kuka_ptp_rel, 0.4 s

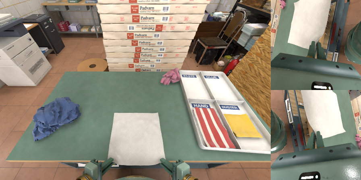R joints -21 50 -51 123 -31 -32 3, 213 -131 839, 61 50 -61, 71 0 71, 7. L joints -4 53 -72 124 -34 -44 19, 214 118 840, 61 -50 -62, -71 0 -71, 8. Torso joints 419. Base. Head 0 48. Camera 119 0 1455, 67 0 -74, 0 -100 0

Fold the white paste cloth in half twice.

R: PTP_REL {A1 -0.08, A2 0.02, A3 0.02, A4 0.08, A5 -0.04, A6 -0.03, A7 0.01}
R: GRIP(0.3)
L: PTP_REL {A1 -0.12, A2 -0.08, A3 -0.05, A4 0.19, A5 0.09, A6 -0.26, A7 -0.15}
L: GRIP(0.2)
